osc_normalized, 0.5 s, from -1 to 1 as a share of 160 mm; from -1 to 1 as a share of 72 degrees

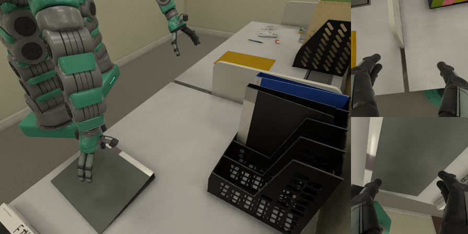R 296 -435 100, -21 0 -98, -3 -100 1, 119, tips 0 -69 145, 12 67 147, -12 68 147. L 579 148 253, 45 -28 -85, -63 -77 -8, 120, tips 0 69 146, 12 -68 147, -12 -68 147. Camera 644 -844 645, -12 76 -64, 99 10 -6

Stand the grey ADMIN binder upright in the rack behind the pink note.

[0.002, 0.008, -0.126, 0.047, -0.102, -0.376, -0.89, 0.000, 0.000, 0.000, 0.000, 0.000, 0.000, 0.000, 0.000, 0.000, 0.000, 0.000, 0.000, 0.000, 0.000, 0.000, -0.90, 0.000, 0.000, 0.000, 0.000, 0.000, 0.000, 0.000, 0.000, 0.000]
